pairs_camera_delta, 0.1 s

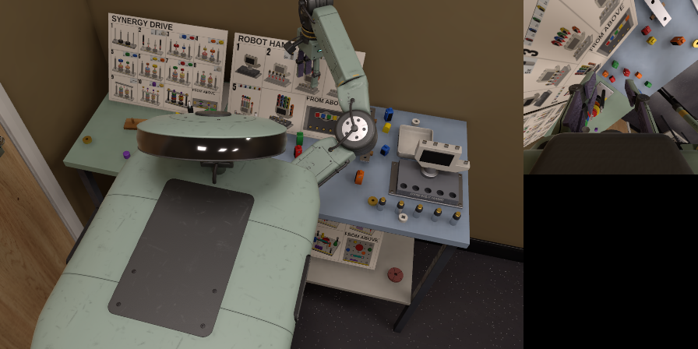R 139 -289 1374, 1 61 79, 45 71 -55, 47. Base. Camera 1175, 0 -61 -79

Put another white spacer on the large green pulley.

position x=+0 y=+0 z=+0 | base forward=+14 left=-36 turn_left=+0.0
